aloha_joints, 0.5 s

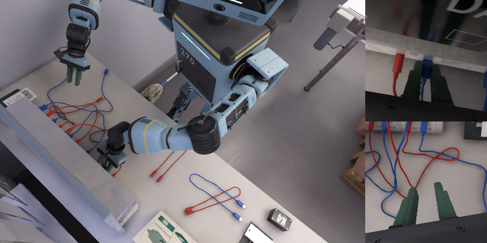R joints 111 60 -105 105 -100 50 -161, 544 -282 152, 44 25 -86, 50 -87 1, 27. L joints 108 14 -120 74 -110 55 -95, 631 112 60, 48 9 -88, 19 -98 1, 15. Torso joints 490. Base. Camera 685 452 1008, -42 -30 -86, -76 63 15
[1.878, 0.245, -2.101, 1.298, -1.926, 0.963, -1.662, 0.13, 1.929, 1.049, -1.840, 1.839, -1.739, 0.880, -2.808, 0.24, 0.490, 0.000, 0.000, 0.000]

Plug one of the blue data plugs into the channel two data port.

[1.876, 0.247, -2.099, 1.299, -1.936, 0.960, -1.656, 0.00, 1.929, 1.049, -1.839, 1.839, -1.738, 0.880, -2.809, 0.24, 0.490, 0.000, 0.000, 0.000]
